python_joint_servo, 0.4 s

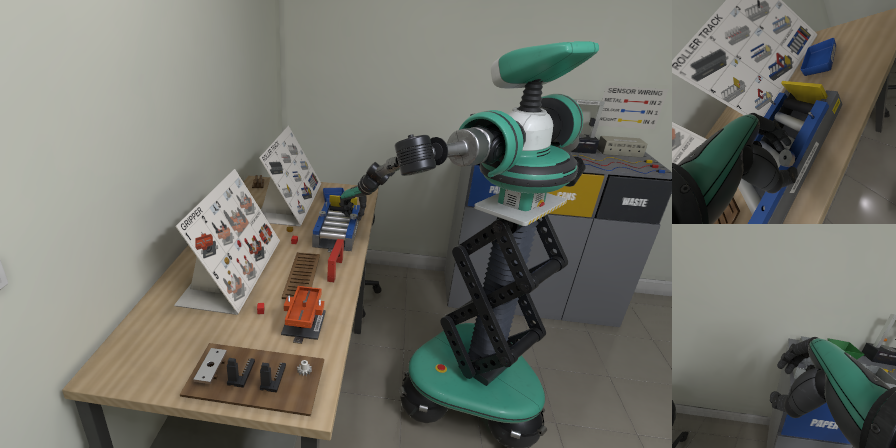R joints -11 39 9 134 -9 -76 85, 461 -399 1046, 61 -6 -79, 41 -83 38, 36, tips 15 21 124, 24 73 125, 6 73 125, -10 40 66, -21 39 60. L joints 7 97 -34 124 39 -39 69, 403 376 920, 0 0 -100, -99 -15 0, 34, tips 15 -22 124, 24 -71 126, 6 -71 125, -10 -40 66, -21 -40 59. Torso joints 333. Base. Camera -690 1448 1686, 66 -59 -47, -66 -75 3
right.servo_j([-0.187, 0.684, 0.153, 2.338, -0.164, -1.321, 1.481])
right.gripper.move(0.036)
right.move_thumb(0.015, 0.021, 0.124)
right.move_index(0.024, 0.073, 0.125)
right.move_middle(0.006, 0.073, 0.125)
right.move_ring(-0.010, 0.040, 0.066)
right.move_little(-0.021, 0.039, 0.060)
left.servo_j([0.123, 1.697, -0.601, 2.162, 0.676, -0.685, 1.211])
left.gripper.move(0.034)
left.move_thumb(0.015, -0.022, 0.124)
left.move_index(0.024, -0.071, 0.126)
left.move_middle(0.006, -0.071, 0.125)
left.move_ring(-0.010, -0.040, 0.066)
left.move_little(-0.021, -0.040, 0.059)
torso.move(0.333)
base.move(0.000, 0.000, 0.000)

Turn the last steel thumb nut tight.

right.servo_j([-0.184, 0.684, 0.151, 2.335, -0.164, -1.321, 1.481])
right.move_middle(0.006, 0.072, 0.125)
left.servo_j([0.271, 1.217, -0.558, 2.137, 0.472, -1.632, 1.765])
left.gripper.move(0.006)
left.move_thumb(0.015, -0.030, 0.125)
left.move_index(0.024, -0.060, 0.126)
left.move_middle(0.006, -0.061, 0.126)
left.move_ring(-0.010, -0.040, 0.065)
left.move_little(-0.021, -0.040, 0.060)
